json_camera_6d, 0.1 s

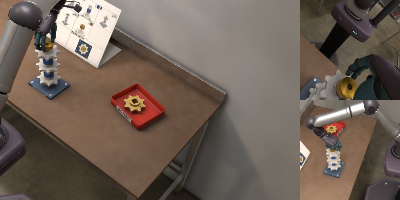R -418 -226 1609, -15 67 73, -46 60 -65, 48, tips 15 15 125, 24 78 125, 6 78 126, -10 40 66, -22 39 59. Camera 1320, 15 -67 -73
{"arm": {"position": [-0.418, -0.226, 1.609], "rotation": [0.874, 0.434, -0.219, -0.462, 0.601, -0.652], "gripper": 0.048, "thumb": [0.015, 0.015, 0.125], "index": [0.024, 0.078, 0.125], "middle": [0.006, 0.078, 0.126], "ring": [-0.010, 0.040, 0.066], "little": [-0.022, 0.039, 0.059]}}

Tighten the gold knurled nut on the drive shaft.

{"arm": {"position": [-0.418, -0.226, 1.609], "rotation": [0.873, 0.434, -0.221, -0.463, 0.601, -0.651], "gripper": 0.040, "thumb": [0.015, 0.019, 0.125], "index": [0.024, 0.073, 0.125], "middle": [0.006, 0.072, 0.126], "ring": [-0.010, 0.040, 0.066], "little": [-0.021, 0.040, 0.059]}}
